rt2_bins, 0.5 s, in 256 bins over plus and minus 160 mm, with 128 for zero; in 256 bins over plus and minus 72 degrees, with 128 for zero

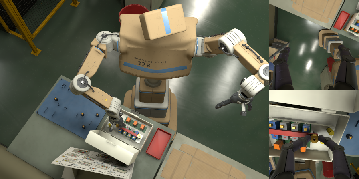R 373 -206 110, 1 0 -100, -32 -95 0, 16, tips 0 -16 145, 0 17 146. L 379 374 517, 0 0 -100, 0 -100 0, 126, tips 0 75 146, 0 -74 147. Base. Camera 882 -37 1718, -43 -5 -90, -8 100 -1

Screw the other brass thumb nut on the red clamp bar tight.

0 128 128 128 128 128 27 251 128 128 128 128 128 128 128 127 128 128 128 128 0 128 128 128 128 128 128 128 128 128
